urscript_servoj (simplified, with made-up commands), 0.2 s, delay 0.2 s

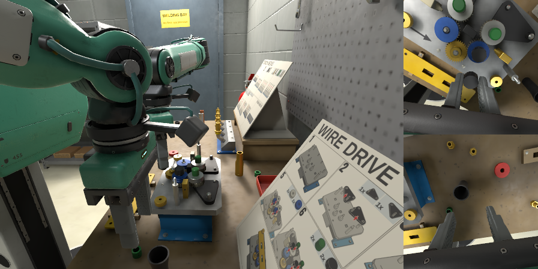R joints 123 39 -125 112 110 -70 50, 534 -188 163, 0 0 -100, 21 -98 0, 48. L joints 99 22 -95 111 -83 86 -54, 475 10 152, 0 0 -100, 60 -80 0, 23. Torso joints 568. Base. Camera 693 -382 379, -27 90 -36, 96 27 -4
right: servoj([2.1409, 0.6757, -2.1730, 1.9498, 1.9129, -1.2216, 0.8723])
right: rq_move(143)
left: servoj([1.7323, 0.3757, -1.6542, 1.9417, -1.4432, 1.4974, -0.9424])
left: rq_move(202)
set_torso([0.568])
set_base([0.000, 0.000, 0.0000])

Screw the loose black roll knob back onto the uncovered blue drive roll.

left: servoj([1.7691, 0.4150, -1.6934, 1.9516, -1.4165, 1.4669, -0.0737])
left: rq_move(255)
set_base([0.000, 0.000, -0.0001])
